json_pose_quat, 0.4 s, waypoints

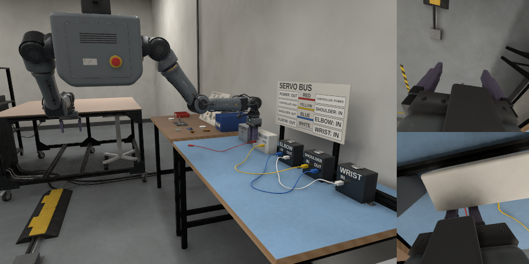R 130 -810 872, 0 -1 -100, -100 0 0, 27. L 611 238 902, 0 0 -100, 0 -100 0, 94. Base. Camera -1218 -35 1263, 93 -30 -23, -31 -95 -1
{"right": {"position": [0.130, -0.810, 0.872], "rotation": [0.002, 0.707, -0.707, 0.002], "gripper": 0.027}, "left": {"position": [0.611, 0.238, 0.902], "rotation": [0.000, 1.000, 0.000, 0.000], "gripper": 0.094}, "base": [0.000, 0.000, 0.000]}

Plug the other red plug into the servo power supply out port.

{"right": {"position": [0.130, -0.757, 0.882], "rotation": [0.030, 0.706, -0.706, 0.043], "gripper": 0.032}}
